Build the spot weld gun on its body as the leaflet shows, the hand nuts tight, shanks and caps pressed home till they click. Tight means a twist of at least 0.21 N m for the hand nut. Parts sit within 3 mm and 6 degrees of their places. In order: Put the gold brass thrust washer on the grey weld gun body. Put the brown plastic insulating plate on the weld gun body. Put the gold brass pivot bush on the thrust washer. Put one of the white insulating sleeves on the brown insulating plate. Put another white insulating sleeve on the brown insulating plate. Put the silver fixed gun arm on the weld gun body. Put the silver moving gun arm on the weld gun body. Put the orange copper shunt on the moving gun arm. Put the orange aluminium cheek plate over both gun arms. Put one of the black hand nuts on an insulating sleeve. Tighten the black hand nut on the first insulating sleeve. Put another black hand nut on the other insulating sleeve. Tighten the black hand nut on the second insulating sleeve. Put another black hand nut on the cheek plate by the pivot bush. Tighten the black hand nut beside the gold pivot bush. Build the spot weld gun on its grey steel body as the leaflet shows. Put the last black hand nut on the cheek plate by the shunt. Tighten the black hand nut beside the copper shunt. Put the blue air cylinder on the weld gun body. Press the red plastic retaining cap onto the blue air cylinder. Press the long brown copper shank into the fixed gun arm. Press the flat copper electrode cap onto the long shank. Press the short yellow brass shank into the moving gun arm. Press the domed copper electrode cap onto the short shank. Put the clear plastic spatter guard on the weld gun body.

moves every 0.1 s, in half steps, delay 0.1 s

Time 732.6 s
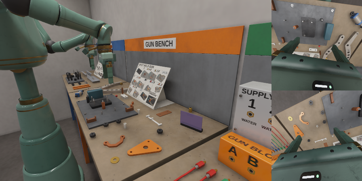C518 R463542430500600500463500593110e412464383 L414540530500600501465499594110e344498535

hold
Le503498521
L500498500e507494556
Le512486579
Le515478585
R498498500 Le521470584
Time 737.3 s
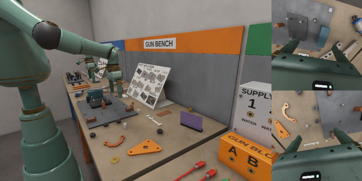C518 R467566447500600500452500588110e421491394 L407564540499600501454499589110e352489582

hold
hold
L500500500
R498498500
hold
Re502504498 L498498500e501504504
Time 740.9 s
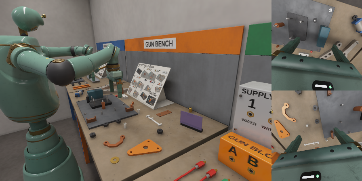C518 R467566447500600500452500588110e431522385 L407564540500600501454499589110e361510595

R498502500e506514501 Le506508503
R498502500e506512501 L498502500e504506503
Re504512501 Le504506503
Re504508501 Le504504501
hold
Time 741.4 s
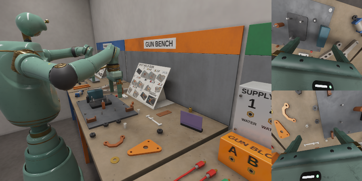C518 R467566447500600500452500588110e432526385 L407564540499600501454499589110e362512596

hold
R500500500 L500500500
hold
hold
R499502496500500500460 L495500503
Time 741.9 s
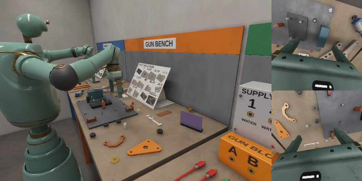C518 R467566447500600500452500588110e433526385 L407564540499600501454499589110e362512596

R498508475500504500460 L479500517
R500516451500510500460 L460500536
R502524425500526500480 L437502555
R504530408500540500500 L423502567e412510555
R504534397500550500500 L418500572e398510555
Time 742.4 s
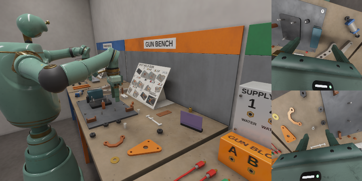C518 R468571432499600500469500595058e424524375 L395565551500600501454499589110e348513606

R504536395500552500500 L418498574e392508546
R506534396500554500500 L419496574
R506534398500554500500 L420498572
R504536399498554500500 L418500572
R502536399498552500500 L420502570
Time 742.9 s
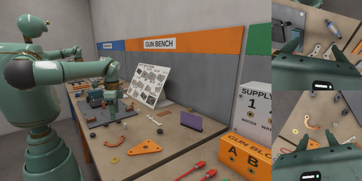C518 R470580407499600500513500599058e413518365 L375564569500600501454499589110e323514614

R499536401500552500500 L434502560
R499538403500552498500 L452502547
R501546405498546498500 L474500526
R501548413498538500500
R503546442500524500500
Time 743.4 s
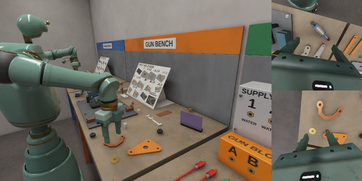C518 R470591380499600500556500583058e405511361 L362564580500600501454499589110e299516614

R503542470
R500540490
R498534498
R498520500
hold
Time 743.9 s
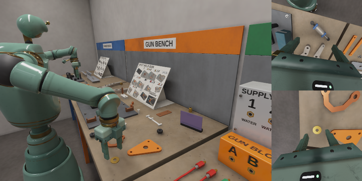C518 R470602374499600500562500578058e407514361 L362564580499600501454499589110e299516614

hold
R498500500500502500500
R500500500
hold
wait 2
R502512502500498500487
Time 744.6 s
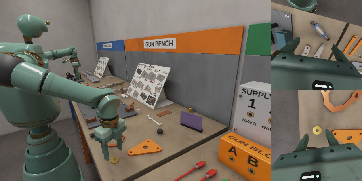C518 R470602374499600500563500578058e407514361 L362564580499600501454499589110e299516614

R504524503
R502528500
R500526500498500498500
R500520500
R500512500
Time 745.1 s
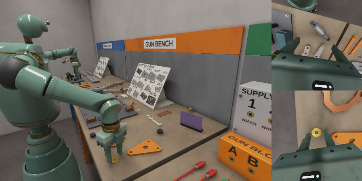C518 R471608374500600500562500579045e409517363 L362565580499600501454499589110e299516614

hold
R500502500
R500500500500500500460
R500500500500500500460
R500498500500500500460
